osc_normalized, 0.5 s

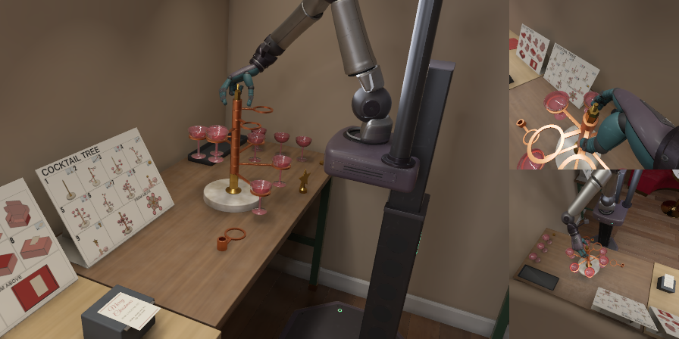R 507 4 368, -15 39 -91, 93 36 0, 67, tips 15 6 124, 24 88 125, 6 88 125, -10 40 66, -21 39 60. Base. Camera -151 1326 775, 37 -84 -41, -90 -42 6

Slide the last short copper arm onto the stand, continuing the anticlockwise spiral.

[0.015, -0.027, 0.284, -0.012, -0.007, 0.014, -0.40, 0.000, 0.000, 0.000, 0.000, 0.000, 0.000, 0.000, 0.000, 0.000, 0.000, 0.000, 0.000, 0.000, 0.000, 0.000, 0.000, 0.000, 0.000]
